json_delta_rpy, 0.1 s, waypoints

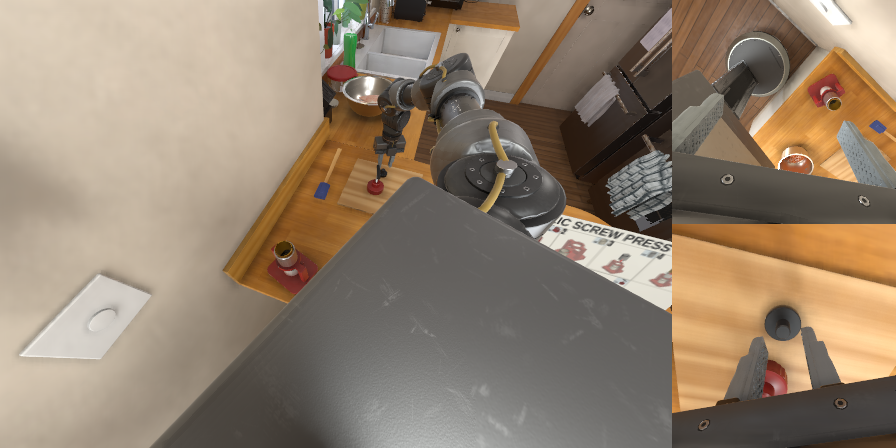R 414 -722 980, -1 0 -100, -69 -73 0, 34. L 309 88 1511, 0 0 -100, 74 -67 0, 110. Base. Head -49 57. Camera 96 -53 1628, 36 -41 -84, -75 -66 0

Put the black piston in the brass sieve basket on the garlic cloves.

{"right": {"position": {"x": 2.8, "y": -0.2, "z": 0.0}, "rotation": {"roll": 0.1, "pitch": 0.0, "yaw": 0.2}}, "left": {"position": {"x": 0.4, "y": 0.4, "z": -0.7}}, "base": {"forward": -0.8, "left": 0.0, "turn_left": 0.0}, "head": {"pan": 0.1, "tilt": -0.1}}
